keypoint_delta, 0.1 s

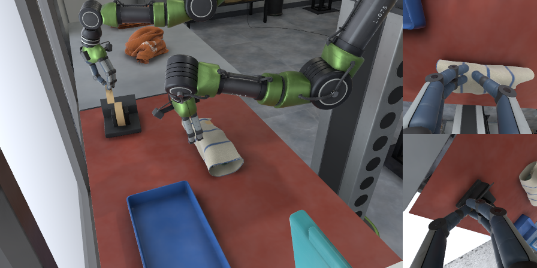R -344 513 1055, 32 92 -23, 84 -39 -38, 0, tips 0 -6 146, 12 2 147, -12 5 148. L -44 536 761, 16 98 7, -35 -1 94, 5, tips 0 12 145, 12 -10 147, -12 -11 147. Base. Camera 635, -2 57 82, 100 4 0

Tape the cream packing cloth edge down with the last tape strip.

R510494488485507516487510516t500508497i500494497m500492497 L500500500499500505502500496t500501500i500500500m500500500 B500500500
